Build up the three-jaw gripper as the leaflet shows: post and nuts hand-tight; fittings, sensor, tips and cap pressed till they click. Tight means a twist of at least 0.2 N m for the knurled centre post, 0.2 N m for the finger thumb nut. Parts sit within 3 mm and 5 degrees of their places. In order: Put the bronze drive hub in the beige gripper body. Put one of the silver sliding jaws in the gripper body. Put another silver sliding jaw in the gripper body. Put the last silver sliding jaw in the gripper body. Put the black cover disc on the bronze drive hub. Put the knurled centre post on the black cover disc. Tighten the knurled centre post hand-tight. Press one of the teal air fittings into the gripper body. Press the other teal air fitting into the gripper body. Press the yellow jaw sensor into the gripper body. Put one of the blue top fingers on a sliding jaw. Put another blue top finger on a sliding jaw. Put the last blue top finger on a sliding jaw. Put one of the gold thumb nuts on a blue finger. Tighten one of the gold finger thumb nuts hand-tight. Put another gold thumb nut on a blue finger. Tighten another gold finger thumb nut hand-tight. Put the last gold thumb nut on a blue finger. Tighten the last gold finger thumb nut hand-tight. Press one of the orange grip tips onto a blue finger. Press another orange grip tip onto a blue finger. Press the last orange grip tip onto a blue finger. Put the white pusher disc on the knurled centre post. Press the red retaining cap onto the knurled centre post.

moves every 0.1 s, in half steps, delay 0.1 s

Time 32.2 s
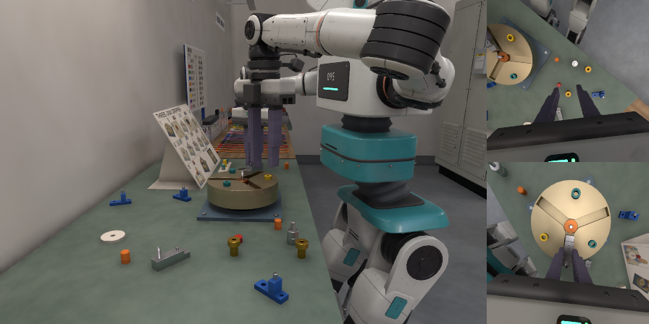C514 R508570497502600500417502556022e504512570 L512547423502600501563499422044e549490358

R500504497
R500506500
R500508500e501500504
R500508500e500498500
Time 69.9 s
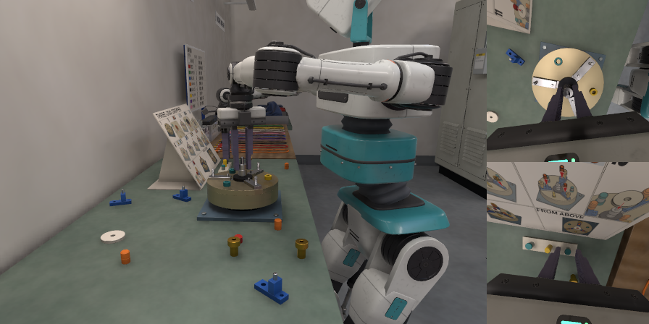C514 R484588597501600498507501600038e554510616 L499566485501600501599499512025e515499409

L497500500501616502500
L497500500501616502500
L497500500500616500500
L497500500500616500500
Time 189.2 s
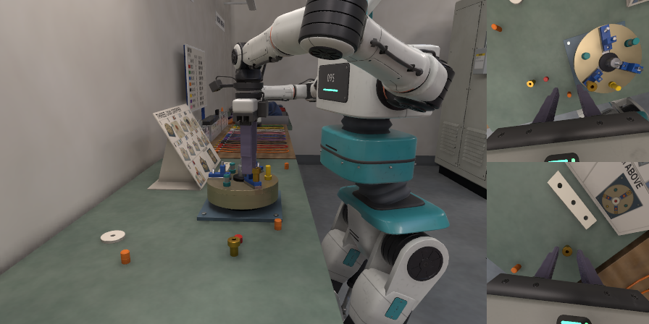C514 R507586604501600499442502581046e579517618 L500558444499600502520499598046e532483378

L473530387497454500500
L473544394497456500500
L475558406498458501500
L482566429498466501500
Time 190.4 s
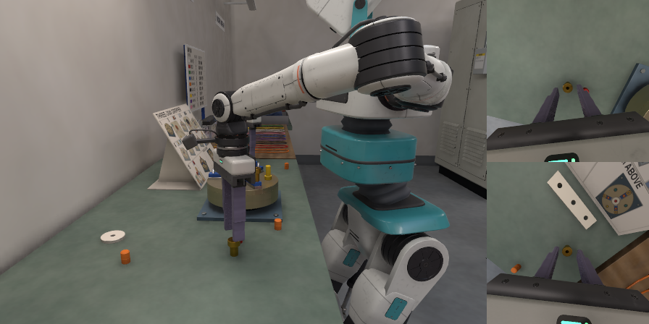C514 R507586604501600499442502581046e579517618 L492583410499600500467500594046e545496360

hold
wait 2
L500502500
L499506498
L499510498
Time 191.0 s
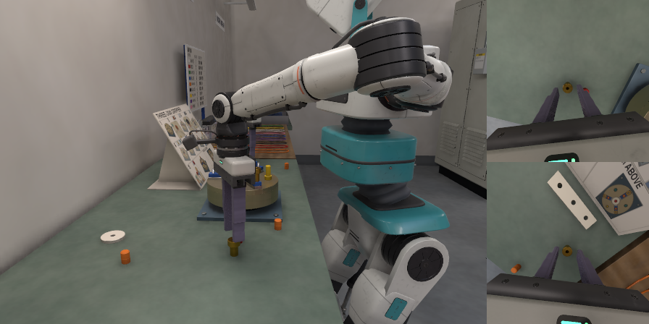C514 R507586604501600499442502581046e579517618 L491583410498600500467500594046e545496360

L497512500
L498510501
L500508500
L502510499
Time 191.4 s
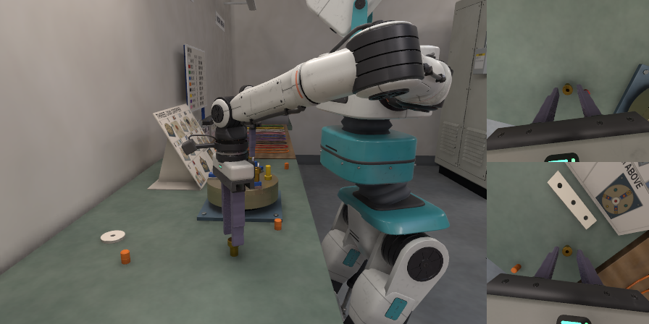C514 R507586604502600499442502581046e579517618 L491586410498600500467500594046e545497360

L500510497
L499508498
L500504500
hold
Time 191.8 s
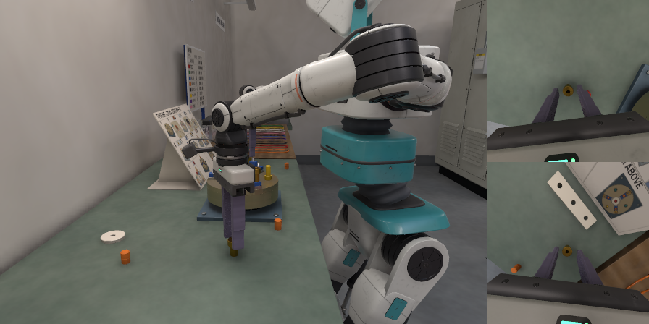C514 R507586604501600499442502581046e579517618 L491587410498600500467500594046e544498360

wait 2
L500500500500500500460
L500500500500500500460
L500500500500500500460
hold
L500500500500500500460
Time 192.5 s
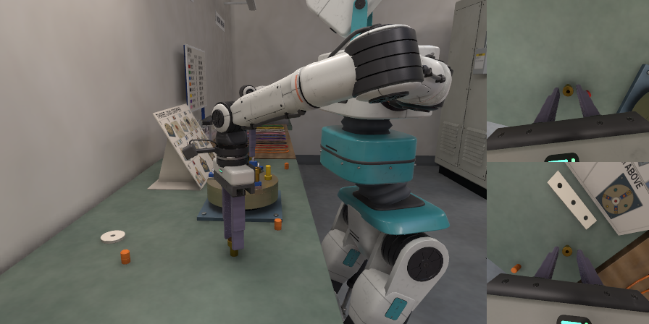C514 R507586604501600499442502581046e579517618 L491587410498600500467500594026e544498360

L500500500500500500474
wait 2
L500494503
L498484507500498500500
L494470524500494500500
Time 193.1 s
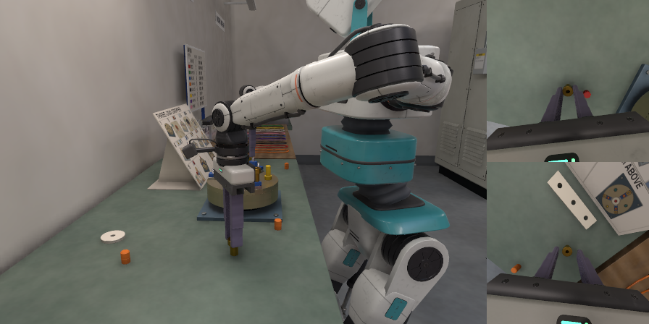C514 R507586604502600499442502581046e579517618 L491586411498600500466500594026e544497361

L487462550500492500500
L481454579500488500500
L476450602499486498500
L473448614500486500500
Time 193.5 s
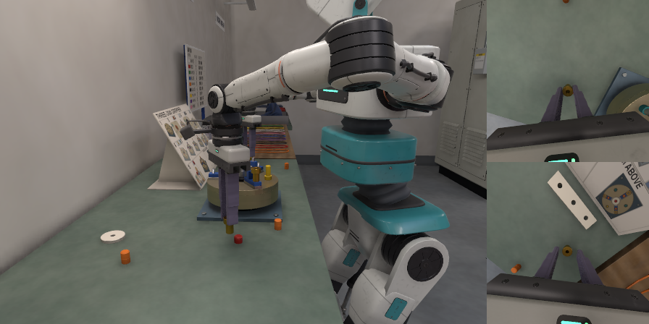C514 R507586603502600499442502581046e579517618 L488578423499600500459500591026e539495366

L473446617500488500500e442470583
L473446617501488502500e447468592
L474446618501486502500e455470596
L474448618503486500500
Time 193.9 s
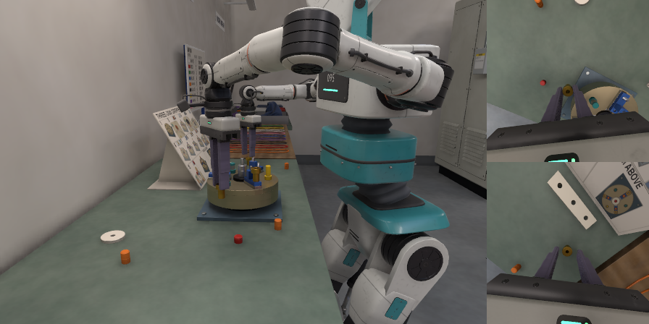C514 R507586604502600499442502581046e579516618 L483566449499600499451500587026e525488385

L473448617501486502500
L475454610500486500500
L477462600500488500500
L481476579501490502500
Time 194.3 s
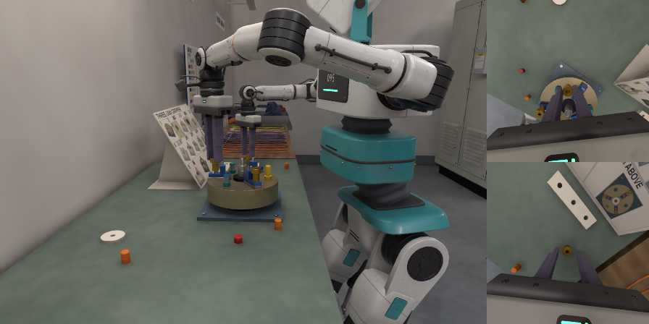C514 R507586604502600499442502581046e579517618 L477556473500600499442501581026e518484408

L487492550501490502500
L494506526
L496514508501498502500
L500514500
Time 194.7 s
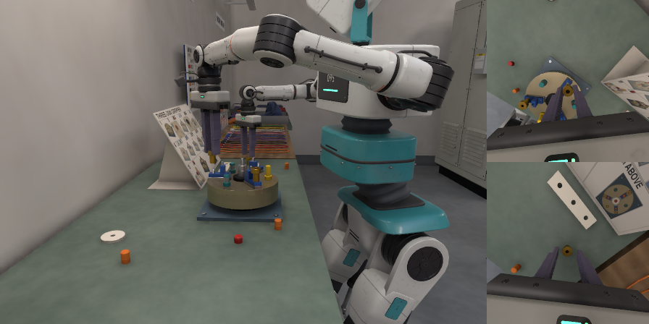C514 R507586604502600499442502581046e579517618 L475555483499600499437500578026e517484421

L502510499
L499506498
hold
hold
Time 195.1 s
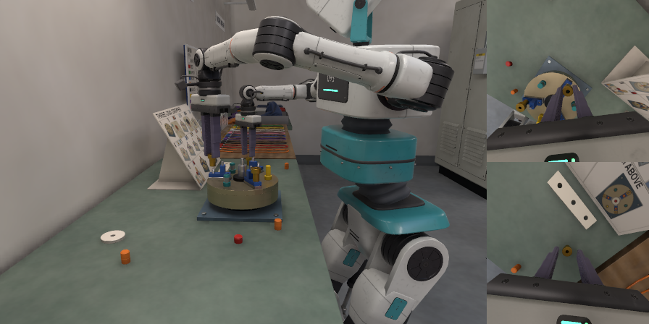C514 R507586604501600499442502581046e579517618 L475557483499600499437500578026e517485421

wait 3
R502502499 L502500499
R503506497 L503502497
R503510497 L503502497
R502512499 L502504499
R500512500 L500506500
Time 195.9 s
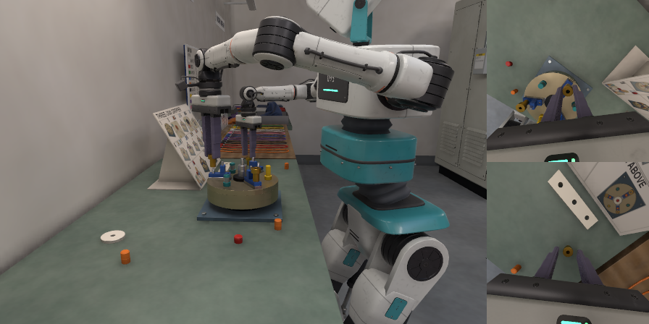C514 R507587603501600499442502582046e580517618 L476557483499600499437500578026e517485420

R500510503 L500508500
R498508501 L500508500
R500504500 L500508500
L500508500
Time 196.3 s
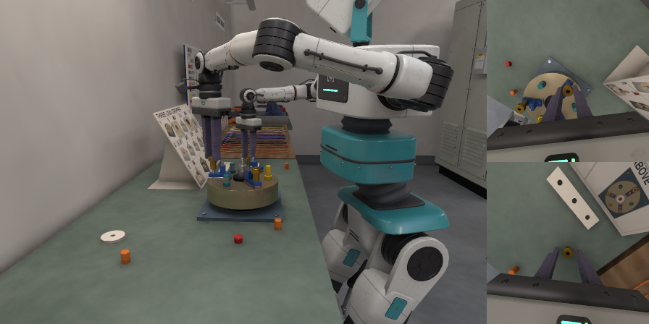C514 R507589603502600499442502581046e580516618 L476559483499600499437500578026e516486420

L500510500
L500510500
L500508500
L500508500
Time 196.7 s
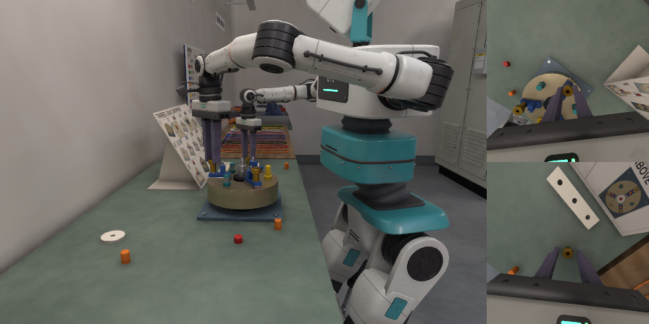C514 R507589603501600499442502581046e580516618 L475561483499600499437500578026e516487420

hold
L500500500
hold
hold
hold
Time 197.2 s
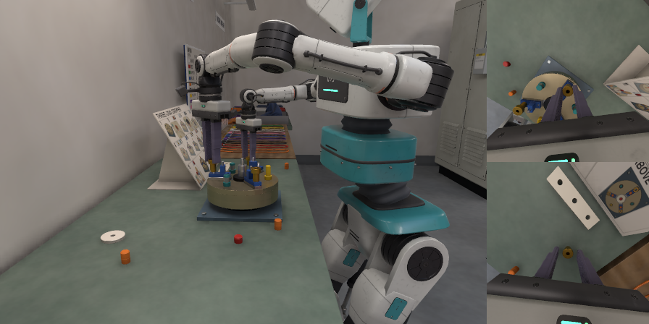C514 R507589603501600499442502581046e580516618 L475561483499600499437500578026e516487420

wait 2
L500500500500542500500
L500500500500586500500
L500500500500600500500
L499500498500600500500
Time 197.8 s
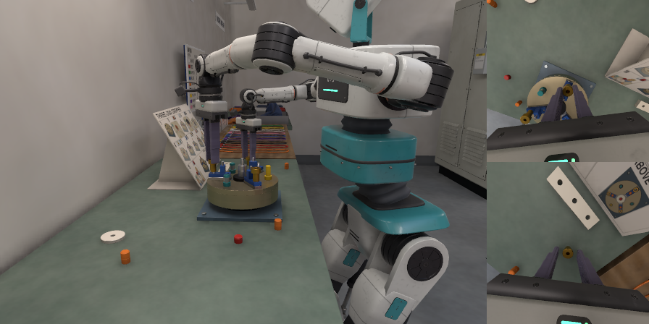C514 R507589603501600499442502582046e580516618 L475561483499600500464500593026e516488420

L499500498500602500500
L500500500500602500500
L500500500500602500500
L500500500500594500500
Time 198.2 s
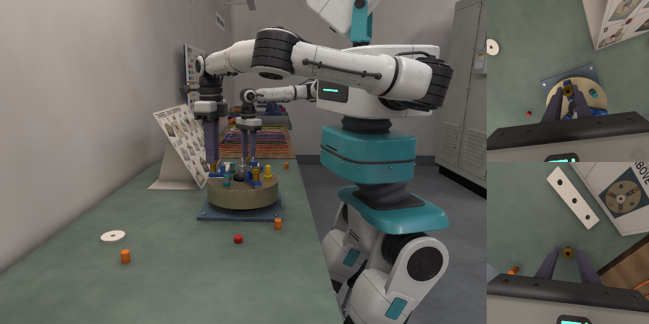C514 R507589603501600499442502582046e580516618 L475561485499600501539500592026e515491419

L500500500500558500500
L500500500500522500500
hold
hold
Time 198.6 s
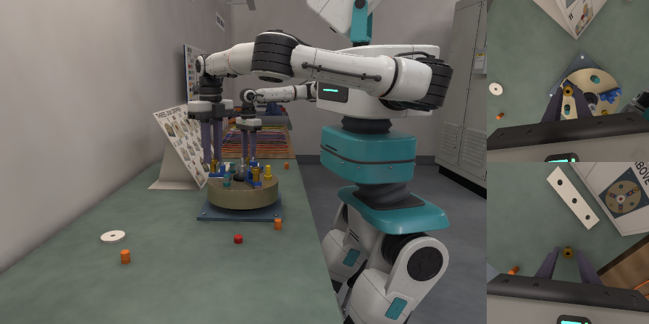C514 R507589603501600499442502581046e580516618 L476561486499600501576500566026e515492419

L500500500500500500514
L500500500500500500507
hold
hold
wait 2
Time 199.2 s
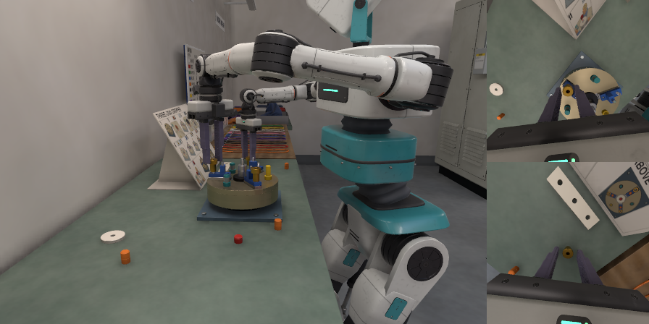C514 R507589603501600499442502581046e580516618 L476561486499600501576500565033e515492419

hold
L500496500
L500490500
L500486500
L500484500
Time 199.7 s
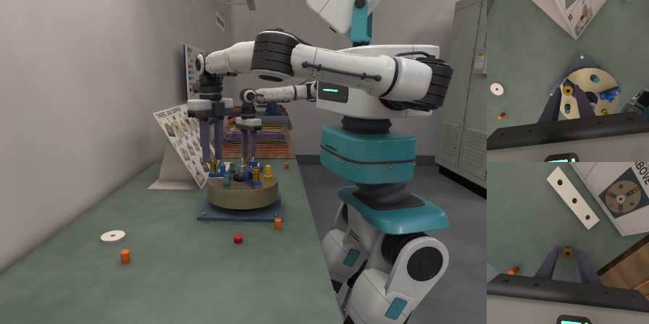C514 R507589603501600499442502581046e580516618 L476559486499600501576500565033e515491419

hold
L501496502
hold
hold
L500500500500500500481
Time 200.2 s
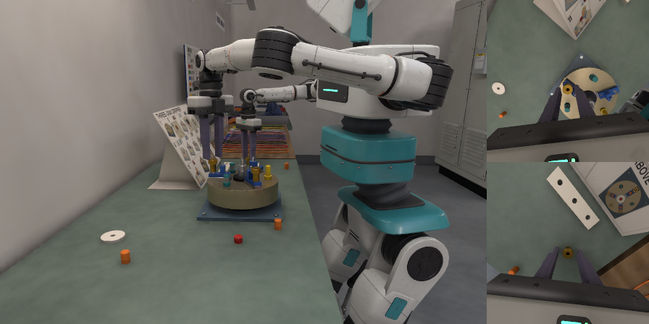C514 R507589603501600499442502581046e580516618 L476558486499600501576500565033e515490419

hold
hold
hold
hold
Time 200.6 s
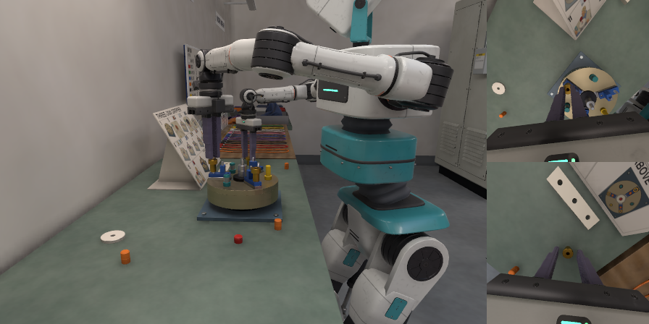C514 R507589603501600499442502581046e580516618 L476558486499600501576500565014e515490419

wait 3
L500502500
L500510500
L500518500500508500500
L500514500500548500500
L499512498499592498500
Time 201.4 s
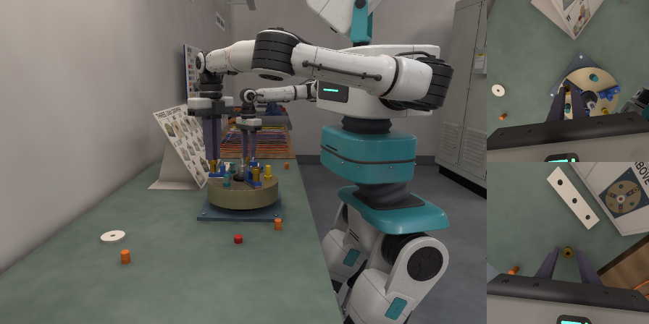C514 R507589603501600499442502581046e580516618 L476559486499600502585500553014e515491419

L499514498499614498500
L499512498500618500500
L499512498500618500500
L500512500500618500500
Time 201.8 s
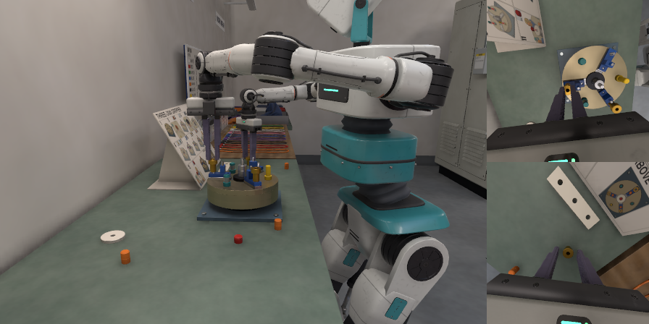C514 R507589603501600499442502581046e580516618 L478559486501600501598500481014e515493419

L500514500500618500500
L500514500500618500500
L500514500500618500500
L498514501500618500500
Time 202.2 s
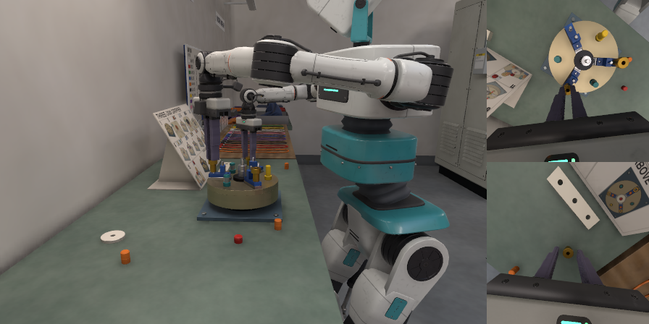C514 R507589603501600499442502581046e580516618 L479559485501600500549500413014e515495419

L498514501500618500500
L498514501500618500500
L498514501500618500500
L500512500500610500500
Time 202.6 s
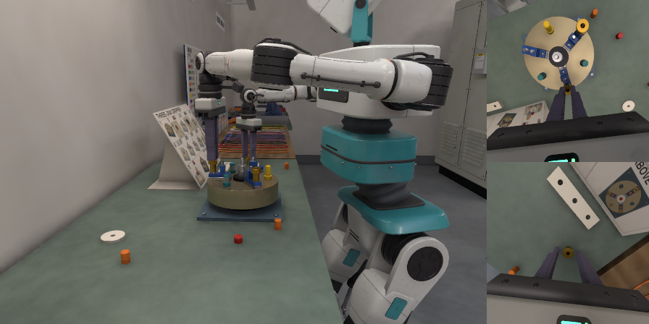C514 R507589603501600499442502581046e580516618 L479559483501600499454499411014e514497419

L500502500500570500500
L500494500
L500492500500504500500
hold
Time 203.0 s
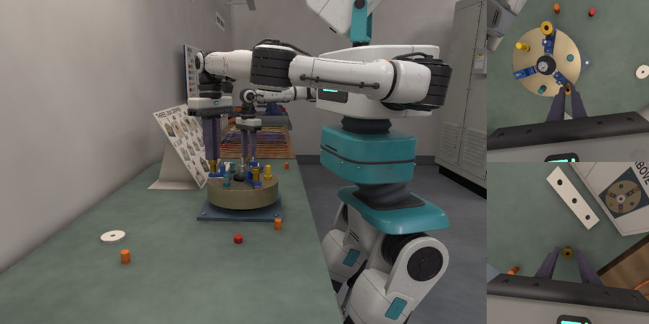C514 R507589603502600499442502581046e580517618 L479558482500600499429499430014e514497419

hold
hold
L500500500500452500500
L500500500500402500500
L500500500500384500500
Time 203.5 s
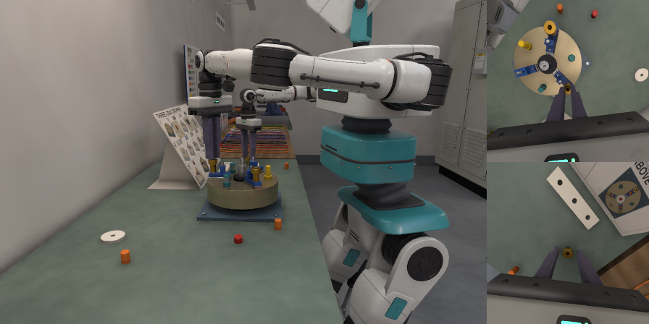C514 R507589603501600499442502581046e580516618 L479558483501600499448499414014e514496419

L500500500500384500500e501488502
L500502500500384500500
L500500500500384500500
L499500498500384500500
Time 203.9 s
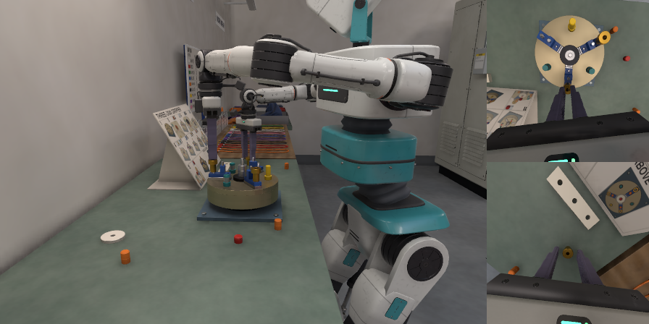C514 R507589603501600499442502581046e580517618 L480558485501600500533499405014e515494419

L500500500500384500500
L500500500502384499500
L500500500500384500500
L500500500500384500500
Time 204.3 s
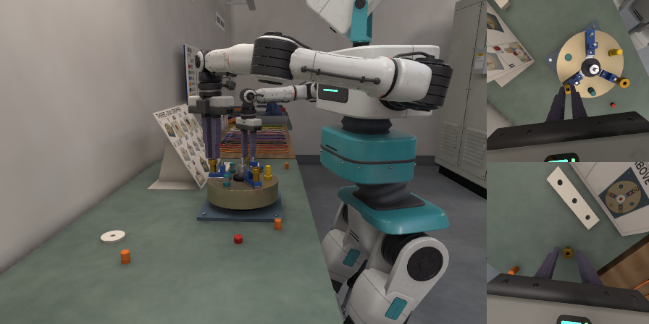C514 R507589603501600499442502581046e580517618 L478558486501600501594499465014e515493419

L501500502501384502500
L500500500501382502500
L500500500500382500500e503484503
L500500500500384500500
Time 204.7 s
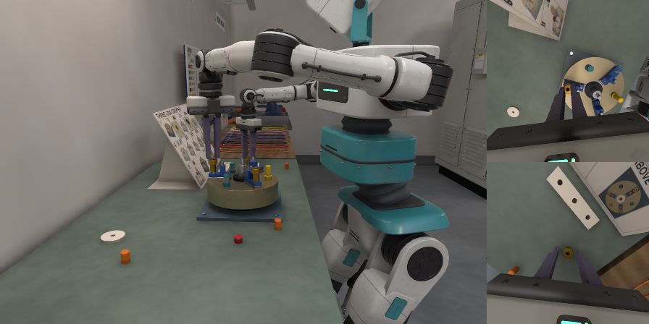C514 R507589603501600499442502581046e580517618 L476558486500600502592500540014e515491419

L498500501500384500500
L500500500500384500500
L500500500500384500500
L500500500500384500500
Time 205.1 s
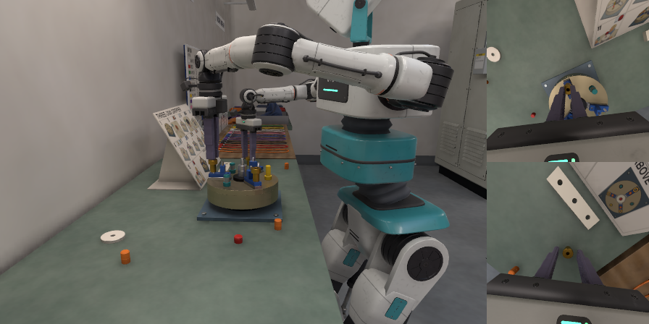C514 R507589603501600499442502582046e580516618 L475558485499600501528500596014e516488420

L500500500500384500500
L500500500500384500500
L500500500500384500500
L500500500500384500500
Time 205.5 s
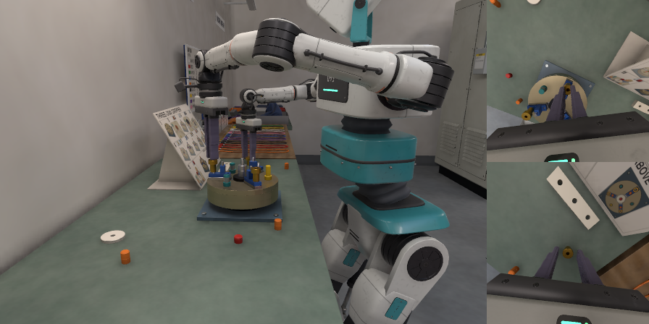C514 R507589603502600499442502581046e580516618 L475558483499600500444500583014e516486420

L502500499500384500500
L500500500500384500500e506478508
L500502500500390500500
L500510500500432500500
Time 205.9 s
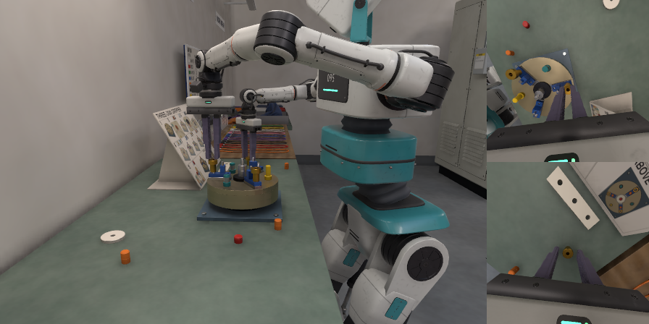C514 R507589603502600499442502581046e580516618 L477558482499600499401499510014e518482421

L500516500500484500500
L500514500500546500500
L500512500499594498500
L500512500499614498500
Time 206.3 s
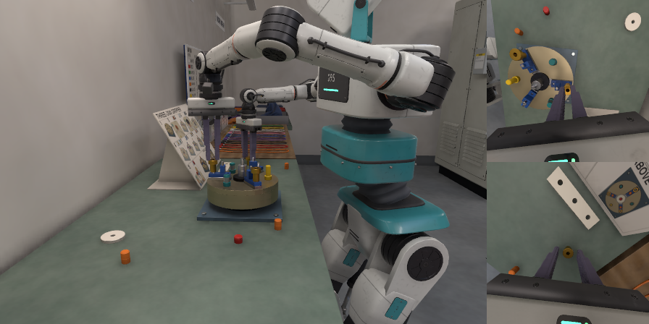C514 R507589603501600499442502581046e580516618 L477559482499600499400499504014e517483421

L500514500500618500500
L502514499500620500500
L500514500500620500500
L500514500500620500500
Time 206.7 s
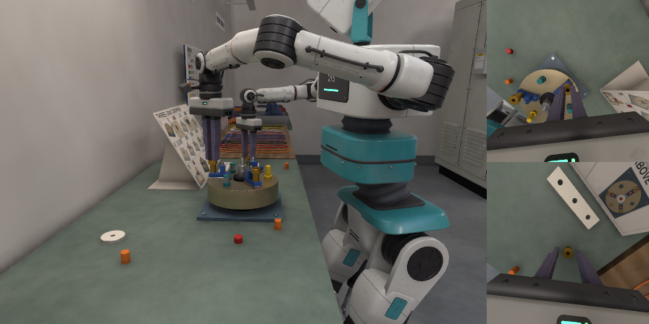C514 R507589603501600499442502581046e580516618 L476559483498600499430499571014e517485421

L500514500500620500500
L502514499500620500500
L500514497500620500500
L499514498499620498500
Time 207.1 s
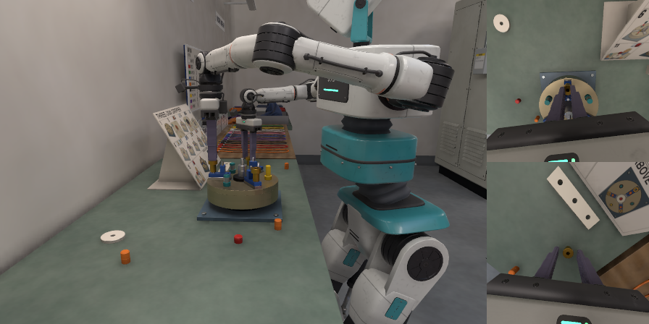C514 R507589603501600499442502581046e580516618 L475559485498600501511499599014e516488420

L499514498499620498500
L499514498500618500500
L499514498500618500500
L499514498500620500500
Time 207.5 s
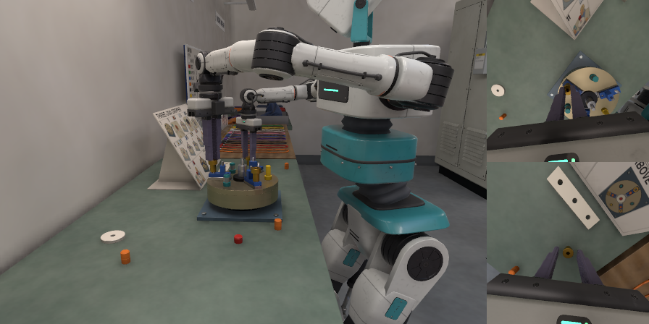C514 R507589603501600499442502581046e580516618 L476559486500600502589500546014e515492419

L499514498500620500500
L499514498500620500500
L499514498499620498500
L499514498500618500500
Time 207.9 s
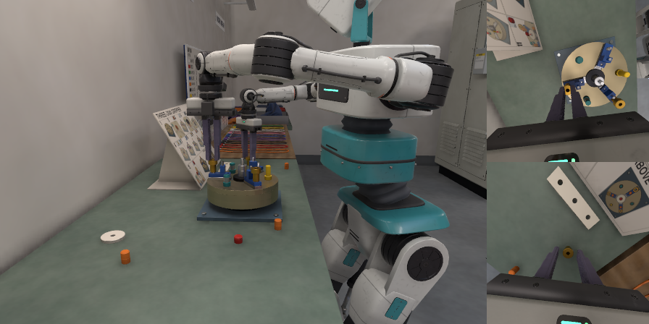C514 R507589603501600499442502581046e580516618 L478559486501600501592500460014e515494419

L499514498500618500500
L497514500500620500500
L497514500500620500500
L500514500500620500500
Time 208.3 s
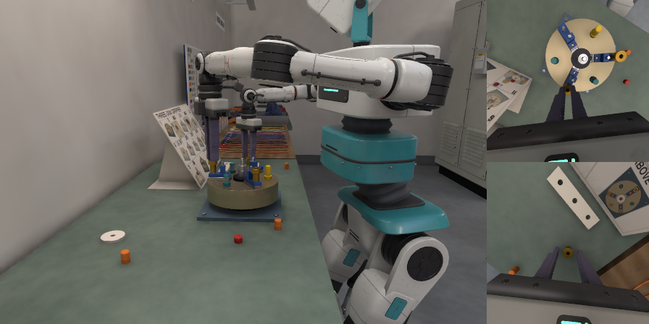C514 R507589603501600499442502581046e580516618 L480559485502600500538500408014e515495419

L500514500500618500500
L500514500500618500500
L500512500500612500500
L500504500500572500500
